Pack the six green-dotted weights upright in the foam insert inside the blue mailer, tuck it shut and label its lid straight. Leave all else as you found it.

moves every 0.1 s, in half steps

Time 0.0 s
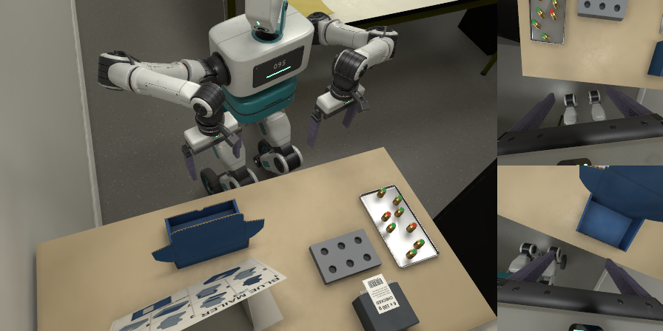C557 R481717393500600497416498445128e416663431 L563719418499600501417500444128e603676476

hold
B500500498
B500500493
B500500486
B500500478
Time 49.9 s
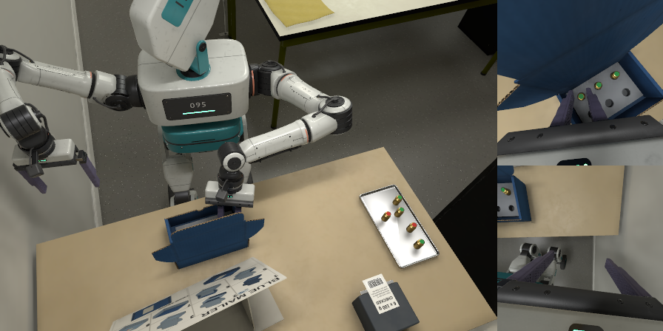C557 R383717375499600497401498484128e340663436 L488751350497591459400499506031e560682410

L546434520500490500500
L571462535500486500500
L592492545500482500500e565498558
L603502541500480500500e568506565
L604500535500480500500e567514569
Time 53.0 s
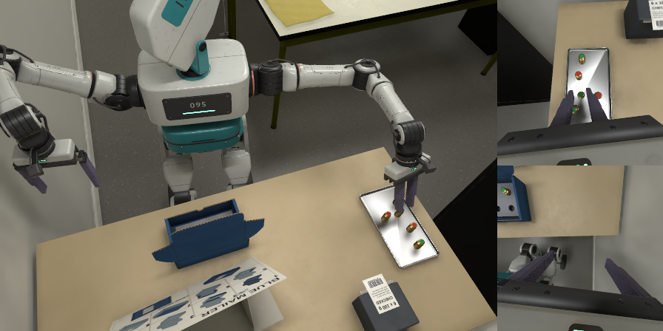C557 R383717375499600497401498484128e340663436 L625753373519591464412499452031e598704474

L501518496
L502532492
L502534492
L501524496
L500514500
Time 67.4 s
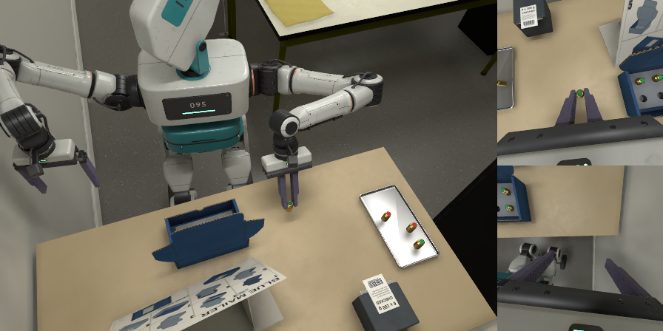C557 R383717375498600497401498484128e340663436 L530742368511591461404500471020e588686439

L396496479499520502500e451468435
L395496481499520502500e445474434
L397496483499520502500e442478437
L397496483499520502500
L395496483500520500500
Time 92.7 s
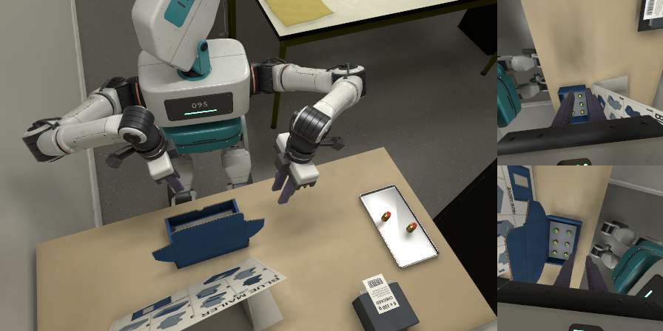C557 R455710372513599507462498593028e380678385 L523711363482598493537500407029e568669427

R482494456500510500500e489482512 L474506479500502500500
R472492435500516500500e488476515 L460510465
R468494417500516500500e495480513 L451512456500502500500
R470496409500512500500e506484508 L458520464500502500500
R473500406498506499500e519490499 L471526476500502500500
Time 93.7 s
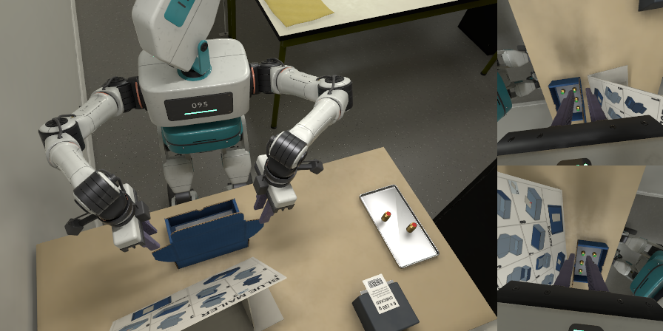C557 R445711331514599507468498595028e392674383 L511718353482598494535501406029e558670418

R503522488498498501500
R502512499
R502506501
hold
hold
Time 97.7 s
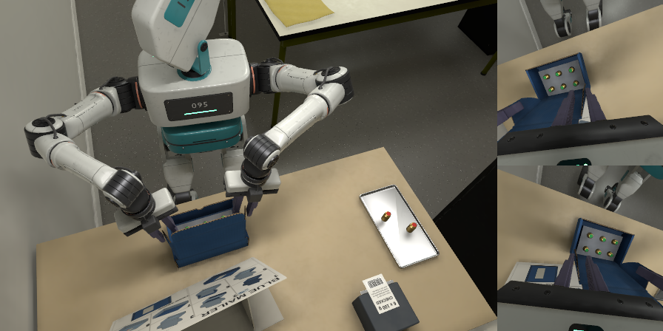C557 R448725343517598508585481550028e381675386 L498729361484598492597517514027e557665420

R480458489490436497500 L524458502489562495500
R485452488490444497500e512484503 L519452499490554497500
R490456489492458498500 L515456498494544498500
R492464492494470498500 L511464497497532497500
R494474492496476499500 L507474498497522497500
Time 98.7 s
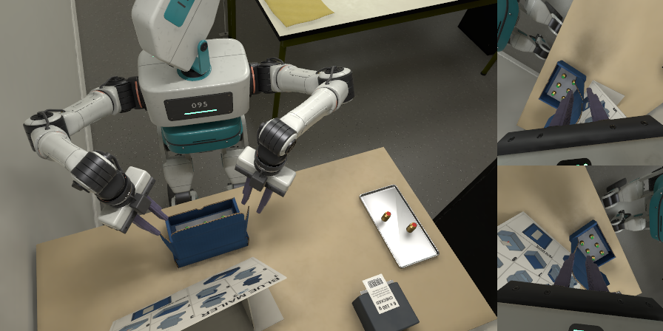C557 R448706341526596507535484592028e382672387 L505715359482598492585511449037e558665421

R525462515493472478500 L510500492494534500500
R526464511493472478500 L511500490492532500503
R529468508493470478500 L511502490492532498500
R532472504493470478500 L510502492494534498504
R538480497494472476500 L510500492494534498500
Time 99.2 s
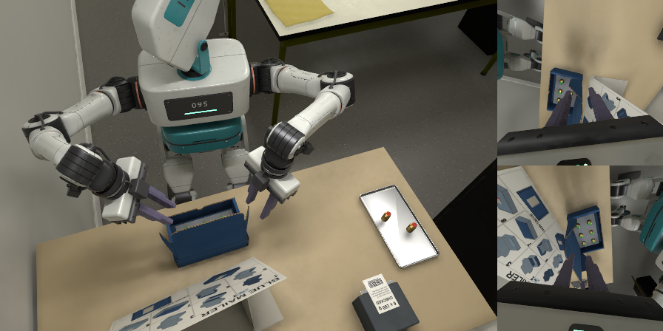C557 R456697343543590511504486599028e381673386 L509715356480598492564507424043e560668420

R541486492494474476500 L510500492492534500503
R540492490494474476500 L510502494492534500500
R540498488492472475500 L510502494494534498500
R539504485492472475500 L510502492494532498500
R537504487493474478500 L510504492492532500504
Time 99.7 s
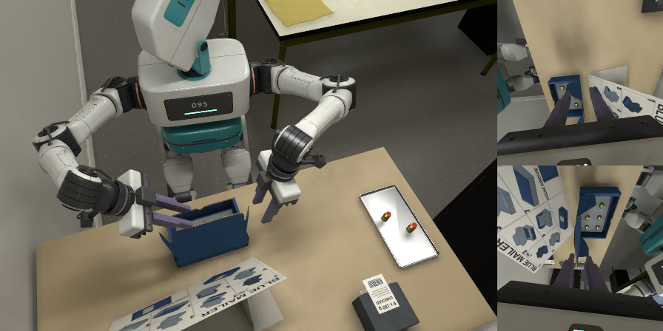C557 R468696340559578519476495597028e386679382 L511716353478597492537500407051e561671419

R531504492494480482500 L510504494492534500500e506504502
R522504493495486486500 L510504494494534498500
R509502496 L508504494494534498500
R502500499 L508504494492534498503
L510504494492532500500
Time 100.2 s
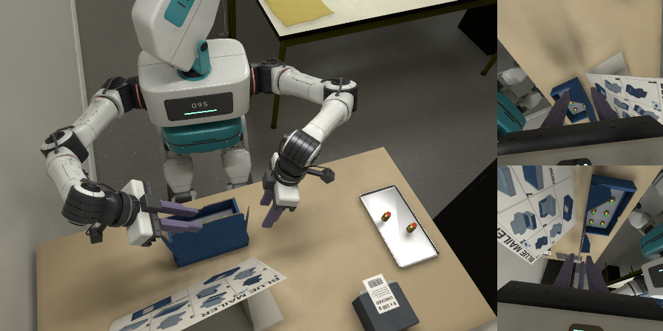C557 R473696339563574522467500594028e390682380 L514717351476597492504493400053e562673418

R500500500 L508504494494530500500
L505504495496524499500
L503504497496516499500
L502502499498508499500
hold
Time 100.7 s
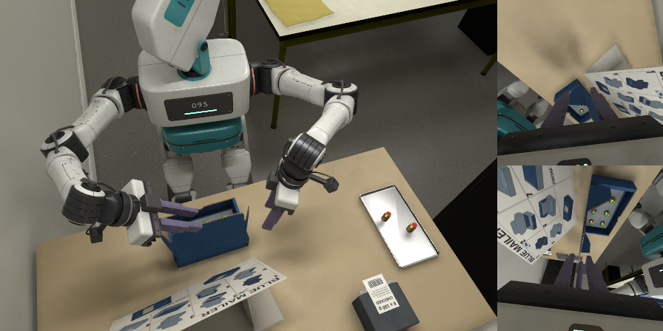C557 R473696339563574522467500594028e390682380 L515718350475597493487490401053e563675418

hold
R500522500
R502544501501500498496
R500558500497500497500
R499560502492500498483e458530502
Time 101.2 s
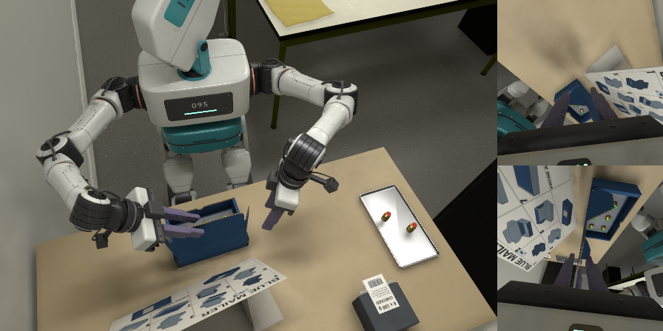C557 R473706339564574520467502594028e385687380 L515718350475597493488490401053e563675418

R502542501481500495500
R502518499470498490480
R500506500466498487500
R499506498466500489500
R499506496466502489500
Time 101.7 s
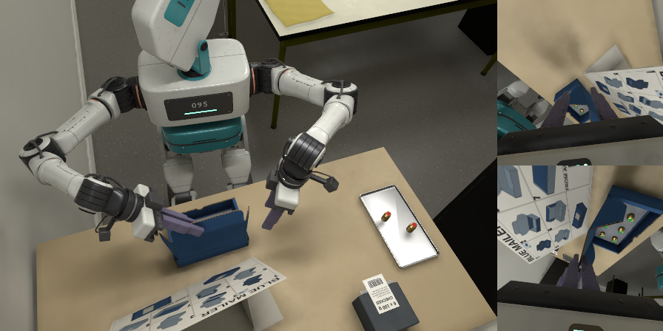C557 R473709339571570500468532589009e370693383 L515717350475597493488490401053e563675418

R500508494466500489500
R500508494464500488500
R500510494464502488500
R499512496466500489500
R500512494466500489500
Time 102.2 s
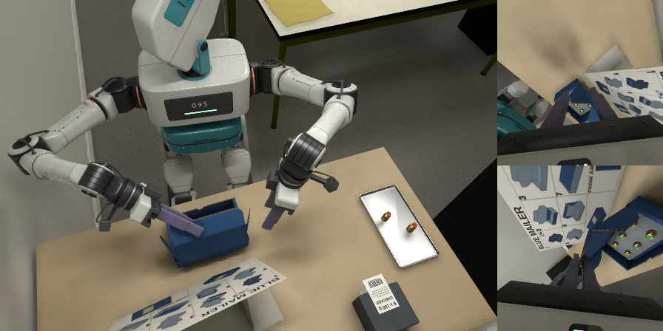C557 R473709338579558478474564573008e358699389 L515717350475597493488490401053e563675418

R500514492464502488500
R500514492464502488500
R500514494466500489500
R502514492466500489500e474516522
R503514490466500489500e477520519
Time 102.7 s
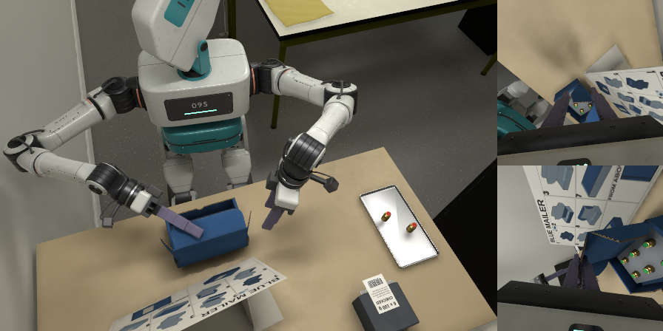C557 R474711337584538461482587546008e350705395 L515717350475597493488490401053e563675418

R500512492466500489500e481526518 Le500500500
R501512490466502489500
R501514490466502489500
R503514490464500488500
R503514488464500488500
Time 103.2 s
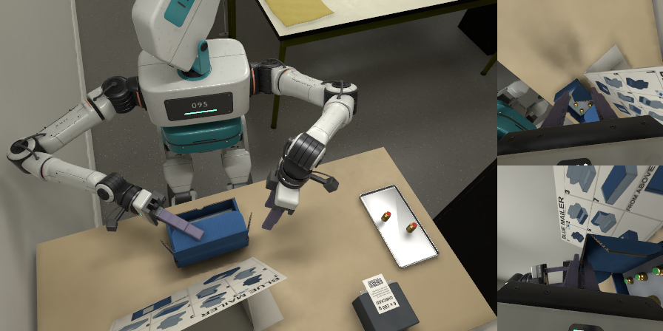C557 R474712336587513452493599514008e346714399 L515717350475597493488490401053e563675418

R503514488466500489500
R501514488466500487500
R501516488466502487500
R500498500509500504500
R499496502
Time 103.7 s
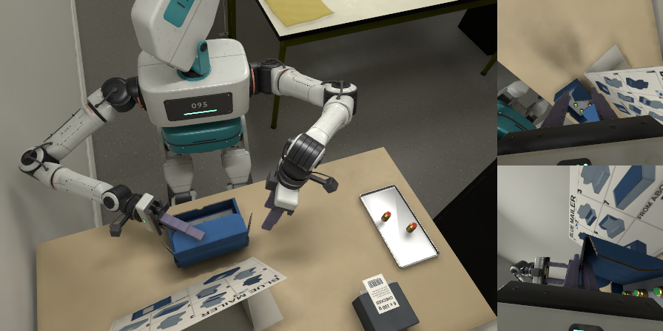C557 R474712336588501452498600498008e347726401 L515718350476597493488490401053e563675418

hold
hold
hold
R501508490493502496500
R502514484485504494500
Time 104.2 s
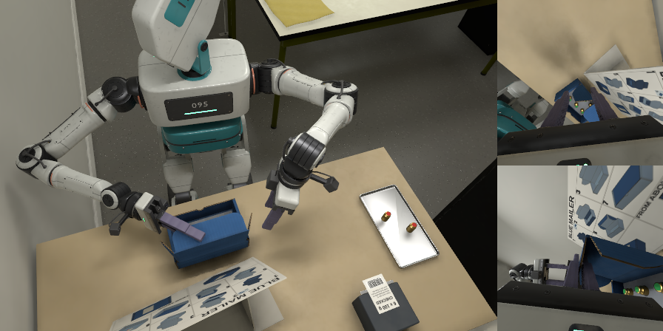C557 R475713335587500451499600497007e347724401 L515717350475597493488490401053e563675418

R502516486477502492500
R501516488470502490500
R501518488466502489500
R502520486468502489500e525556508
R501516488473500491500e518530503
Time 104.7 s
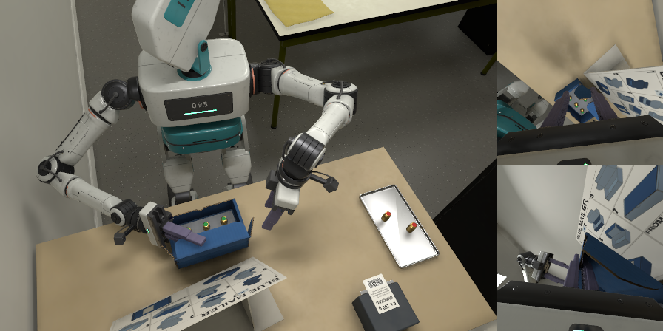C557 R475715334586477454509595469007e352741403 L515717350476597493488490401053e563675418

R501514490481502493500e515518500
Re508510500
R499508496501502502505
R498504501513500505500
R496500507523500508512
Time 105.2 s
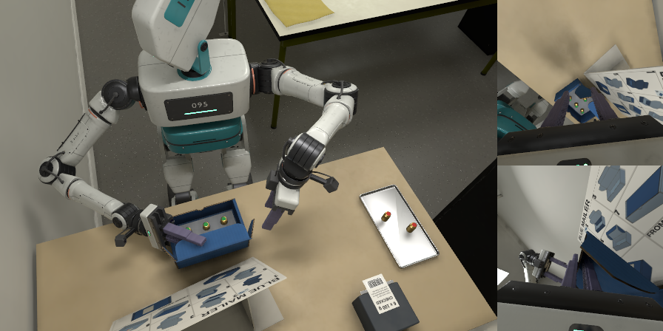C557 R475715334586477454509594468019e353742403 L515717350476597493488490401053e563675418

R495496513530500510500
R494492517534500511505
R494490517534500511500
R495492517534500511505
R495490517534500511500
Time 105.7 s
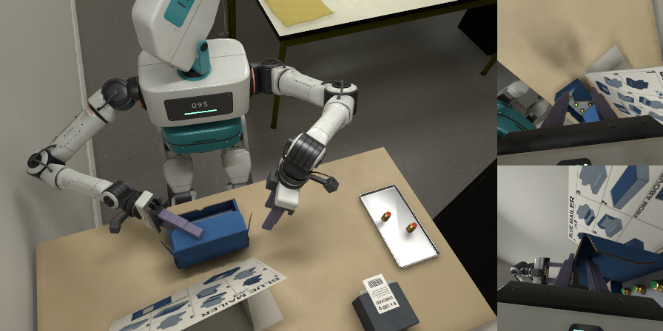C557 R473713338587501450498600500029e348734404 L515718350476597493488490401053e563675418

R495488519534500511503e486446490
R493486521532500511500
R492482525532498511500
R491480527534498511500
R492476529534500513500
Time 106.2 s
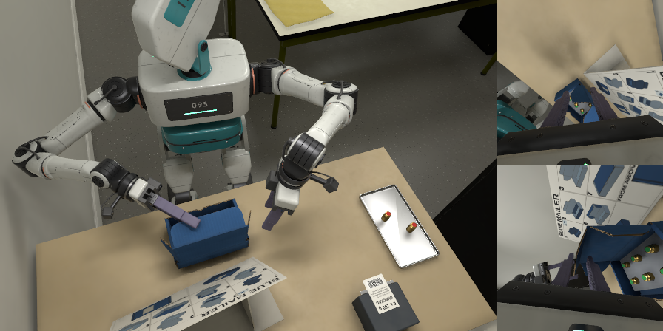C557 R471709344585526455488594532032e346720401 L515717350476597493488490401053e563675418

R492468531534500513500
R488462530534498513504
R479468515528498518500
R472478503523496523509
R465486493520494526500
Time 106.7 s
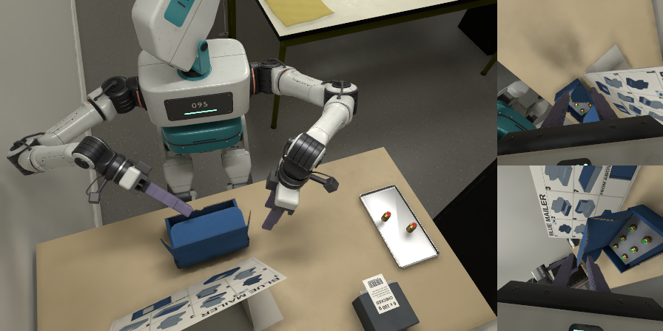C557 R466702348579552467472578556040e350710395 L515718350476597493488490401053e563675418

R460490486517492529513
R460494479516492533500
R459498477516492533504
R459504475517492531500
R462510471515494531503
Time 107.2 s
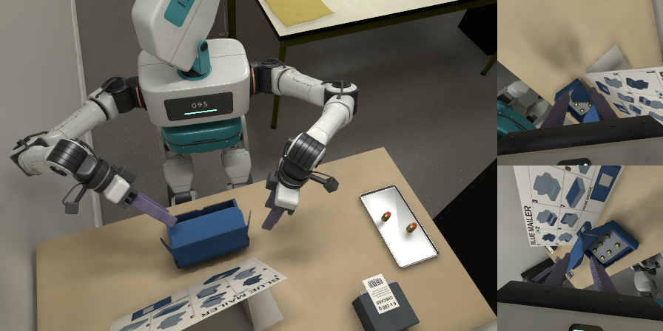C557 R455702342562577484447556564053e360699388 L515717350476597493488490401053e563675418

R468516465514496533500
R469524461516496533500
R472530458516496533500
R475534454514498533500
R479536453514500533500e576456487
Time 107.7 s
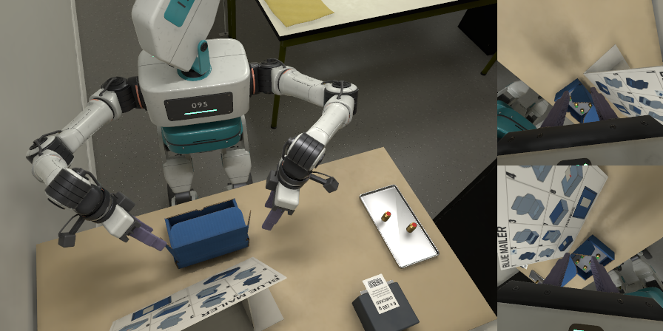C557 R447710331536593500431526568052e377689382 L515718350476597493488490401053e563675418

R481534456512500532504e581456492
R484526465508500525500e570472493
R490518477504500516500
R493510486502502509500
R499504496499502504504
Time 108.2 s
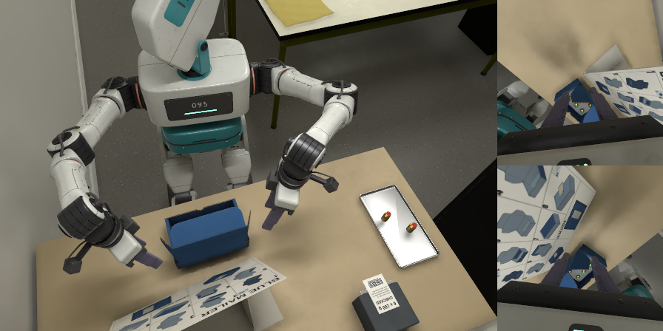C557 R443715325520598508428510569056e394682380 L515718350476597493488490401053e563675418

R501502498498500501497
hold
hold
hold
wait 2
R505520503 L494522498
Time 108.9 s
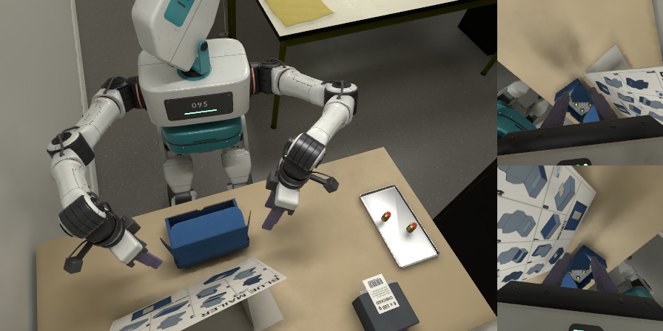C557 R444716325520598506428510569053e394682380 L515718350475597493488490401053e563675418

R511544505 L487546495
R515564506 L484566492
R518568509 L481572493
R523554516 L471560499
R528530526 L462538503500502500500
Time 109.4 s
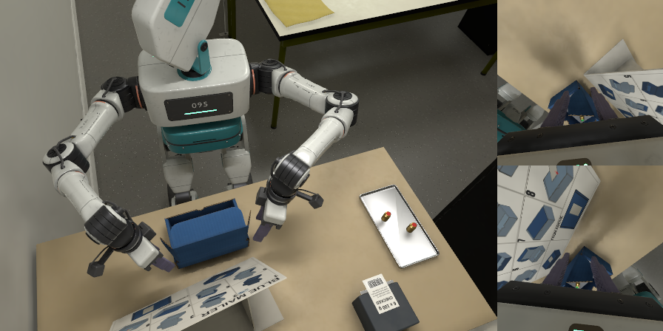C557 R449731328520598506428510569053e387691378 L508735349476597493488490401053e565682416

R532508527 L456514503
R535492524 L456494501
R531472516 L464472495
R521456507 L478456490
R514460502 L487458493
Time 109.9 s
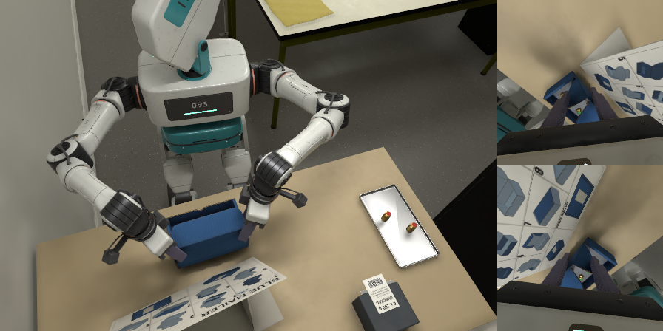C557 R456725332520598506428510569054e391689378 L499729348476597494487490401054e558680412

R508474502501500498503 L492472498498500501503
R499490512497502497500 L493490511494498498500
R492500525490504497497 L490500524490498497497
R487506534488504497500 L487504536488496497500
R486510540489504495500 L487510540488496497500e530488528
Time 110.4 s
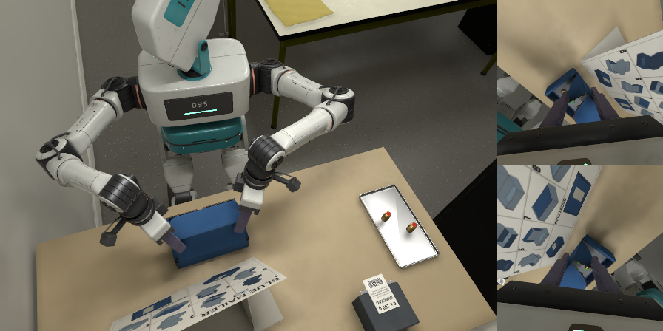C557 R455724338522598499430517570056e384689380 L497728353478596485489482402056e561677415

R487514540487504495500 L487516540487496495500
R488520536485504494500 L487520540485496494500
R489526532487502495500 L488526536486498496497
R490530530491502496500 L490532530490498497500
R494526523495502497500e467508514 L494530523
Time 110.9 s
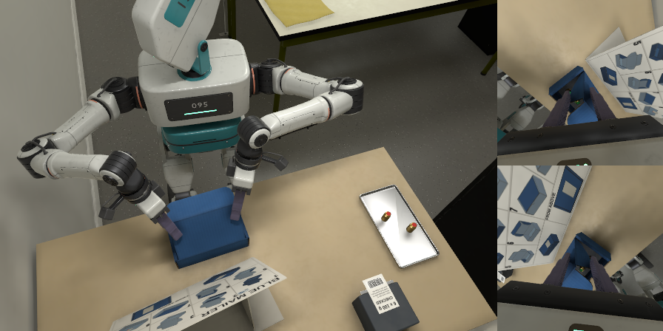C557 R452730347526595486433529569051e368695384 L494733362483594472491470405049e568675422

R496516514e481502510 L496522515501500498500
R498508508500500500500 L498512508
hold
L500502500502500501504
L500502500
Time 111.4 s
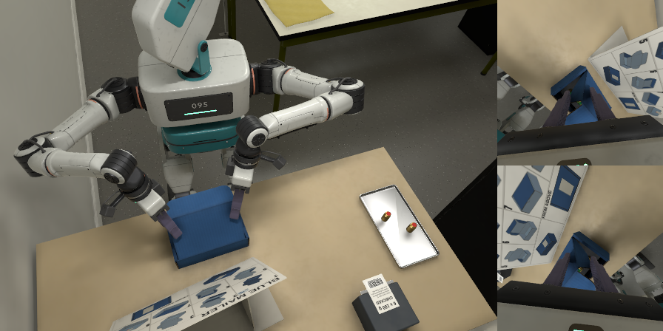C557 R451732349526595485434529569051e365695386 L494735363483594471491470405049e568676422

R500500500
hold
L500500500500500500497
hold
hold
R496510509506498502500 L498510508500500500507
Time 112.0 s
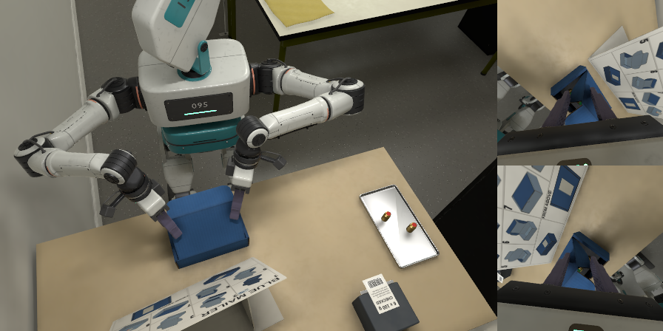C557 R451732349526595485434529569051e365695386 L494735363483594471491470405051e568676422

R492518516512496503500 L498522516
R487528519517494506500 L501530521502498501514
R485532519519494507500 L500532523
R488528515517494506500 L500524516500500500485
R491518510513496505500 L501510511
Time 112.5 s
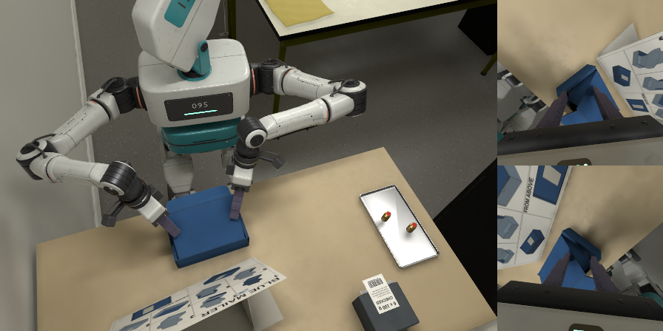C557 R449738353523597499429517569051e366698385 L494742368483594471492470405064e571678423

R495510505517496506500 L505482505500498500500
R498504501521494507500 L506456502499494498500
R498502499518494509500 L502440499493484494500
R498502499514496508500 L491434496487474493500e466444504
R498502499509498504500 L463452499486468492500e440438491
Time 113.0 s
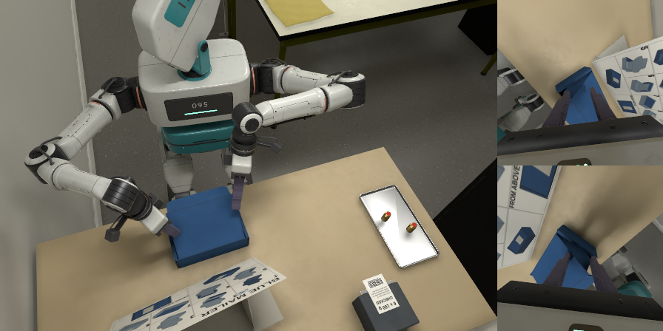C557 R448739354517597516426503567051e373698382 L494731368490593465502465406050e567671424

L435474504486468490503e413440477
L418490505486468490500e390444471
L414496506486468492504e378450475
L419502508487472493500e382464484
L432504507489476493500e397476492
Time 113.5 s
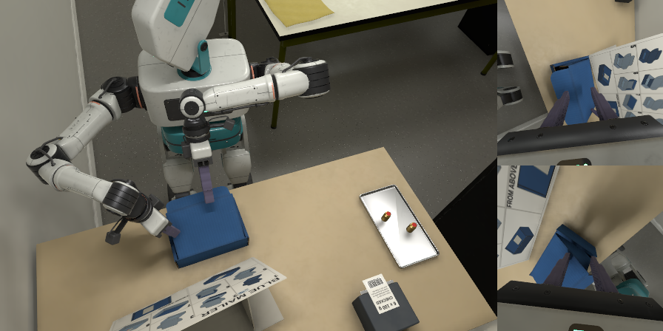C557 R448739354517597517425501567051e373698381 L474727370510588453526452416054e538656418

L458510503492486498500
L484516500
L498512499500500500500
L499504502500500500500
hold
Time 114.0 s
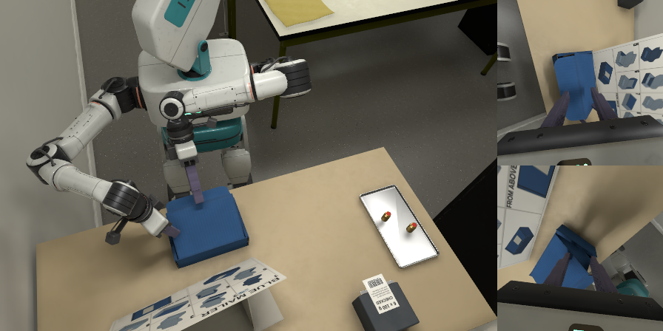C557 R448739354517597517425501567051e373698381 L469729371515586451531449420054e529655417

L500500500
hold
hold
L501516496502500501503
L502532494504500501495
L503538490504500501500
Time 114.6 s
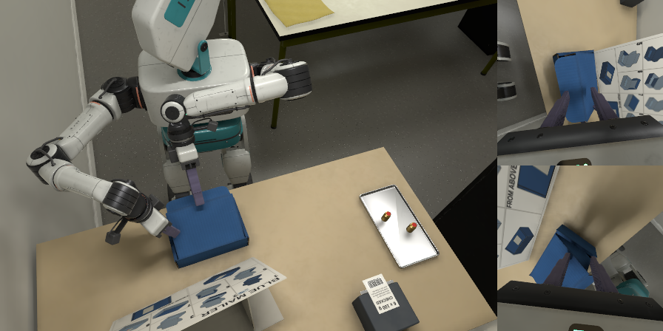C557 R448739354517597517425501567051e373698381 L469733370515587452531450419056e529657416

R498500499 L505534489504500501490
R487488493 L505528489504500501500
R481476478 L505520489504500501500
R499478448e528468495 L502512494
R525484420500502500486e566464484
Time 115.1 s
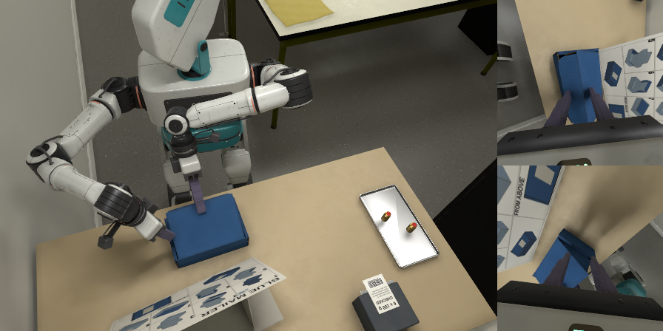C557 R446736348517597517425501567051e376694381 L470739368514588455531453417046e530661413

R546488417501510498500e586476479
R560494429503518497468
R569500448503526495500
R573510467504532493477
R573522482504534491500
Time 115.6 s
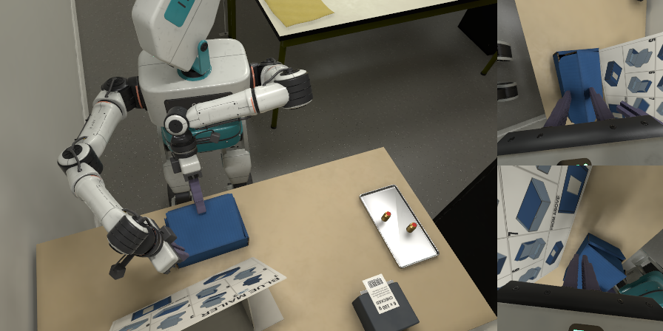C557 R462735331524595518439500579004e398691377 L470739368514588455531453417046e530661413

R572532492504534491495
R570540502506532493500
R561544505506530493500
R541554509504522493500
R520558509501512496500
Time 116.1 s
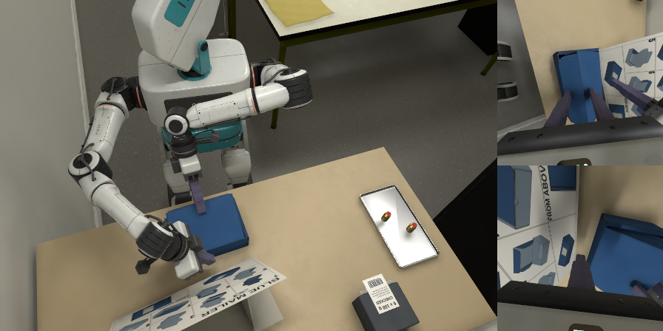C557 R478746331535593515464499593000e400699376 L470739368514588455531453417046e530661413

R508544508501506498500
R501526504
R498512501
hold
hold
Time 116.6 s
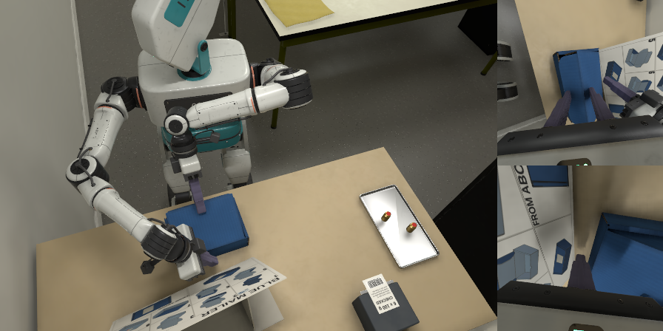C557 R479753333536592514466499594000e397703375 L470739368514588455531453417046e530660413

R497500510
R495502519 L501502496500500500495
R494502521 L503504490
R495500517 L506508485500500500492
R499500510 L506508483
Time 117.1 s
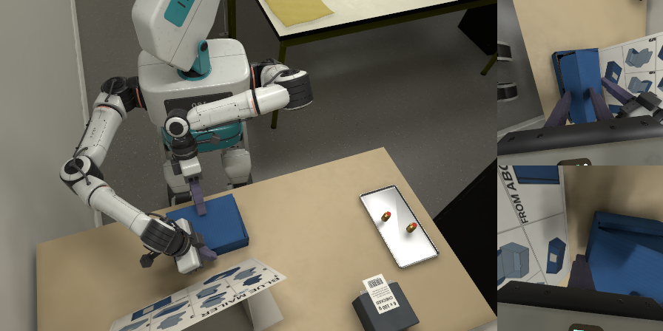C557 R478753337536592514466499594000e393703376 L470740366514589456531454417039e530661413

L506506485
R500502500 L505506489
L502508494
L501516498492500498500
L499524502486500496504
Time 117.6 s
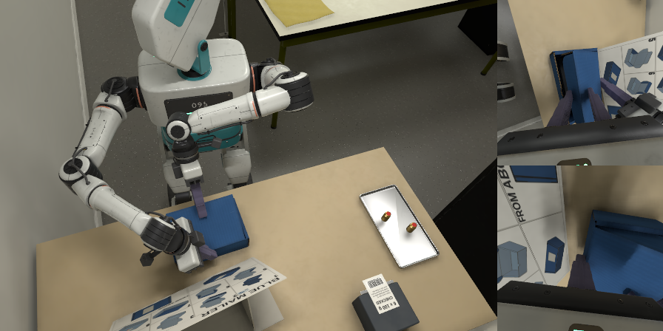C557 R478753337536592514466499594000e393703376 L471741365514587453531451418039e530662412

L498530506
L498530508500500500511
L497524512514500504500
L495518513527500509513
L494516517534500511500
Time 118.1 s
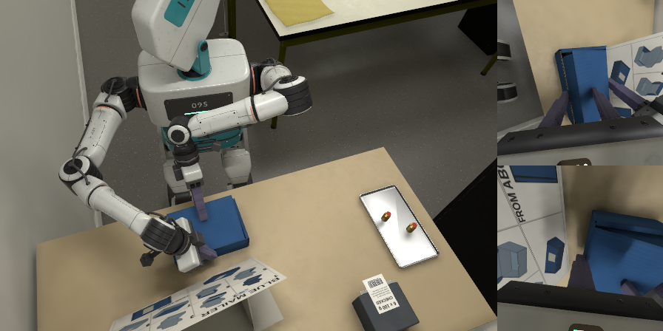C557 R478754337536592514466499594000e393703376 L470748367512590458532457416061e530665410

L493514519534500511505
L494522517529500509500
L494526515523500508500
L497526512515500506500
L498518506
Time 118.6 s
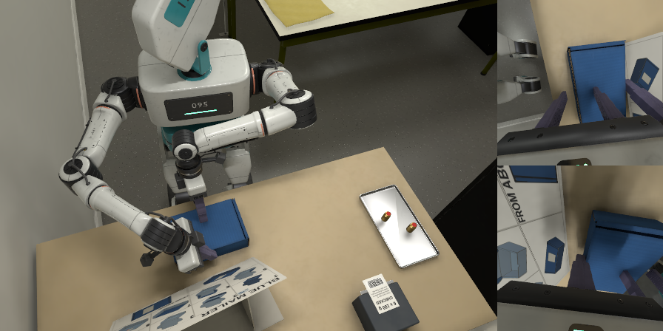C557 R478754337536592514466499594000e393703376 L469753372505598481535480408066e534672406

L499492502504500501500
L499468502
L500464500
L500472500
L501484498
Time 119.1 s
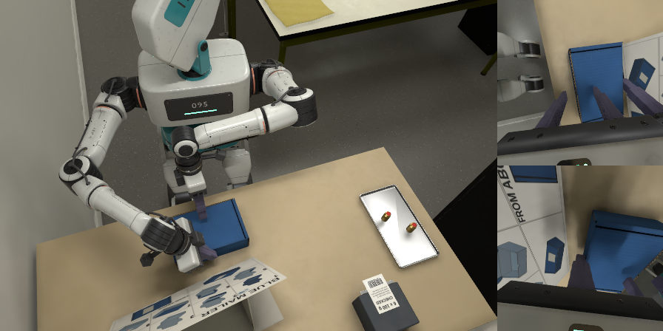C557 R478754337536592514466499594000e393703376 L468748372504598482535482408066e534671407

hold
L500500500
hold
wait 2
R493476494 L523500491496506499503
R485452488500500500514 L548498482494512498495e544496514
